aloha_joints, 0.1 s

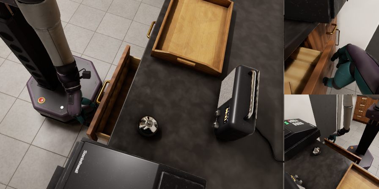R joints 40 78 0 106 11 -54 53, 445 -319 813, 60 0 -80, 0 -100 0, 32, tips 14 14 125, 15 80 125, 6 43 74, -10 40 66, -21 39 59. Torso joints 830. Camera 644 -520 1604, -4 42 -91, 95 31 10
[0.690, 1.360, -0.003, 1.842, 0.188, -0.941, 0.919, 0.33, 0.014, 0.014, 0.125, 0.015, 0.080, 0.125, 0.006, 0.043, 0.074, -0.010, 0.040, 0.066, -0.021, 0.039, 0.059, 0.830]

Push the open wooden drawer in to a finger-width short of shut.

[0.628, 1.363, 0.020, 1.735, 0.285, -0.855, 0.870, 0.33, 0.016, 0.014, 0.125, 0.016, 0.079, 0.125, 0.006, 0.044, 0.074, -0.010, 0.040, 0.066, -0.021, 0.039, 0.059, 0.830]
